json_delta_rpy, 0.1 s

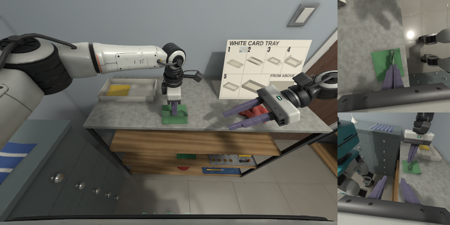R 412 -228 1009, 1 79 -61, 100 -2 -1, 50. L 511 -27 947, 4 -5 -100, -100 2 -4, 2. Base. Head 0 49. Camera 148 0 1354, 66 0 -75, 0 -100 0

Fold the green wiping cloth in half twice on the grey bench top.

{"left": {"position": {"x": -1.7, "y": 0.0, "z": -2.1}, "rotation": {"roll": 0.0, "pitch": -3.0, "yaw": 0.0}, "grip": 0.00}}
